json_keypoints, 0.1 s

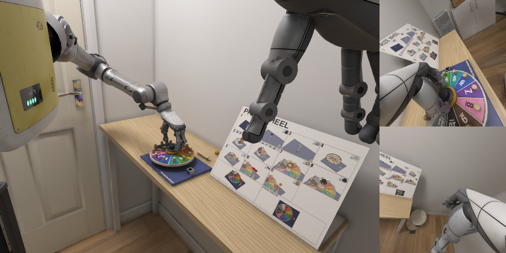R 514 -333 439, 0 0 -100, 100 0 0, 104, tips 9 -10 133, 25 112 135, 7 113 135, -11 113 131. L 446 338 79, -2 1 -100, -72 69 2, 39, tips 14 -23 134, 26 -78 136, 7 -78 135, -11 -44 70. Base. Camera 359 -524 519, 17 91 -38, 99 -16 5
{"right": {"points": [514.8, -332.8, 558.5, 452.6, -332.6, 438.7, 576.3, -332.6, 438.3], "thumb": [8.8, -9.9, 133.1], "index": [24.9, 112.2, 134.9], "middle": [6.5, 112.7, 135.3], "ring": [-11.4, 113.1, 131.3]}, "left": {"points": [448.1, 337.6, 198.7, 424.6, 358.7, 79.3, 466.7, 318.1, 78.1], "thumb": [14.1, -23.1, 133.7], "index": [25.5, -77.8, 135.6], "middle": [6.5, -77.9, 135.2], "ring": [-10.6, -43.8, 70.0]}, "base": [0.0, 0.0, 0.000]}

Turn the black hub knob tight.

{"right": {"points": [514.5, -332.6, 558.5, 452.3, -332.5, 438.6, 576.0, -332.5, 438.3]}, "left": {"points": [446.9, 337.9, 199.7, 418.7, 346.1, 79.9, 474.1, 330.0, 79.6], "thumb": [14.1, -24.1, 133.7], "index": [26.0, -77.9, 135.5], "middle": [6.6, -78.5, 135.5], "ring": [-10.6, -43.9, 70.3]}, "base": [-0.1, 0.0, 0.000]}
